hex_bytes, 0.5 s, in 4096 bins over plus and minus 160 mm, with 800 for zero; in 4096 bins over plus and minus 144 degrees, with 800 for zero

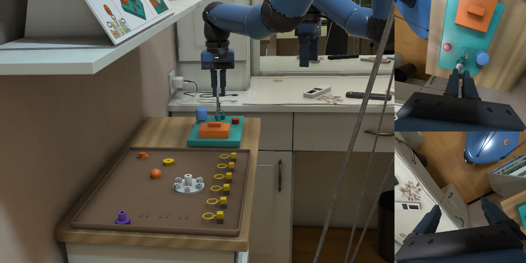R 352 324 1521, 0 100 0, -48 0 -88, 94. L 48 371 1349, 0 100 0, -100 0 8, 13. Base. Camera 481, -2 34 94, 100 5 0

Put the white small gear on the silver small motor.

8008008008008008000007E97F68AD800800800FEB800800800
